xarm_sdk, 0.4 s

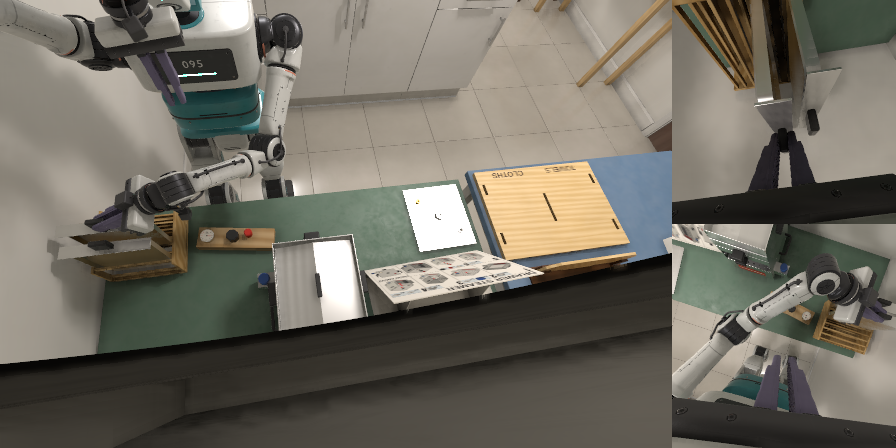R 302 -20 501, 8 4 -100, 15 -99 -3, 12. L 477 -270 291, -2 -86 -50, 100 -2 0, 14. Base. Camera 868 191 1056, -37 14 -92, 17 98 8
right.set_servo_cartesian([302.4, -19.9, 500.7, -178.3, -5.0, 8.5])
right.set_gripper_position(80)
left.set_servo_cartesian([476.5, -270.0, 291.4, -179.9, 59.8, 88.9])
left.set_gripper_position(91)
base.move(0.0, 0.0, 0.0)

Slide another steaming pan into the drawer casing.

right.set_servo_cartesian([302.0, -19.6, 500.8, -178.3, -5.0, 8.5])
left.set_servo_cartesian([476.8, -267.7, 367.0, -180.0, 60.3, 88.8])
left.set_gripper_position(0)
